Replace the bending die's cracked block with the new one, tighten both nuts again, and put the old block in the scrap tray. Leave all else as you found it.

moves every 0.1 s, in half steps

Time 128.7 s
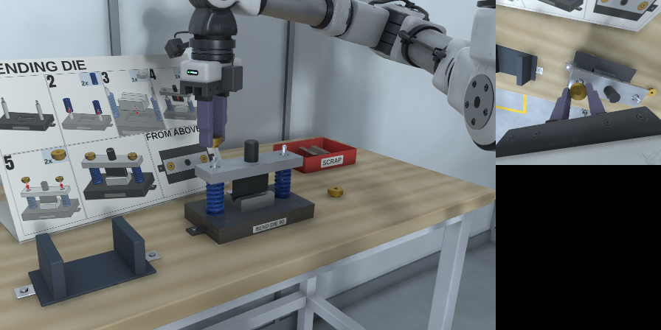C518 R489547426500600500542500591029e570503464

R504512501
hold
hold
hold
R500502500
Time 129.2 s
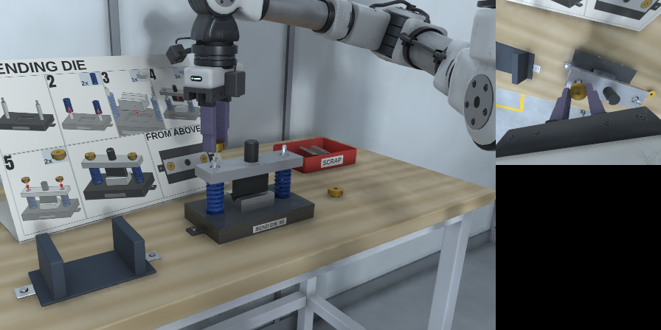C518 R490548426500600500541500591029e570504464

R498508500
R498510500500500502500
R498510500
R500508500
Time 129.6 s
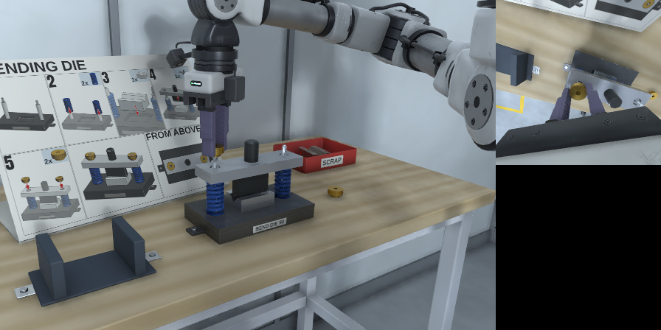C518 R489550426500600500541500591029e571505464

R500506500
R500506500
R500508500
R500512500
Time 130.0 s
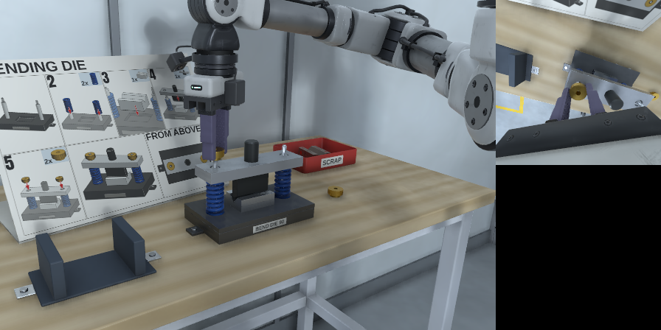C518 R489552426500600500541500591029e571506464

R500512500
R500510500
R500508500
R498506498
